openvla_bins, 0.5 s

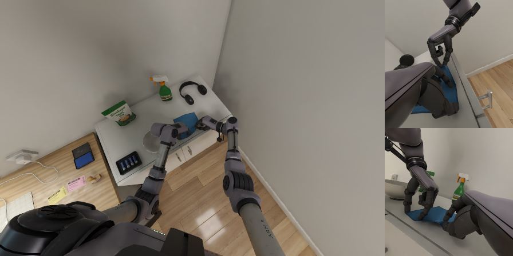R 31 -7 841, -64 26 72, -59 -76 -25, 0, tips 15 40 123, 21 53 124, 5 45 63, -12 43 56, -28 41 51. L -55 51 834, 7 47 88, -77 59 -25, 23, tips 15 -20 124, 23 -72 125, 5 -44 74, -11 -40 66, -27 -38 60. Base. Camera 870, 0 -36 -93

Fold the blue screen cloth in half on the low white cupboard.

128 128 128 128 128 128 1 128 128 128 128 128 128 128 128 128 128 128 128 128 128 128 131 127 129 128 128 128 10 129 118 126 127 137 126 128 128 124 128 128 124 128 128 124 128 128 128
